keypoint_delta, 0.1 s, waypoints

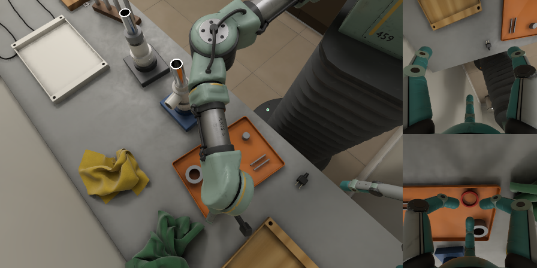R 34 619 37, 0 100 0, -100 0 -5, 40, tips 0 -29 133, 24 14 132, -24 14 133. L 314 391 -6, 0 100 0, -81 0 59, 142, tips 0 82 147, 71 -41 147, -71 -41 147. Base. Camera 1511, -3 94 34, 100 3 0

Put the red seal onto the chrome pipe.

R500518500507500500493500500t500498501i504502500m496502500 L500500500 B500500500
